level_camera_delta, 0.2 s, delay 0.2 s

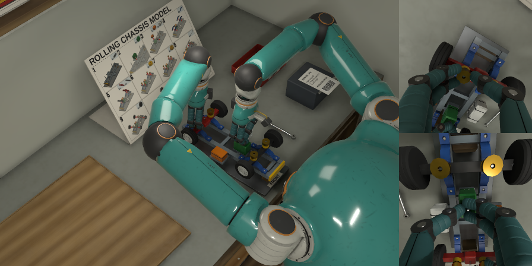R 114 1208 1074, 0 100 0, -62 0 -78, 0, tips 0 -9 144, 12 3 143, -12 4 143. L -17 1200 1137, 0 100 0, 24 0 97, 12, tips 0 15 145, 12 -14 146, -12 -15 146. Base. Camera 1315, -1 74 67, 100 1 0

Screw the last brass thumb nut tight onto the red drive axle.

R499507498499500500500t500506498i500502501m500500501 L501500499500583500489t500485493i500511497m500513495 B500500500
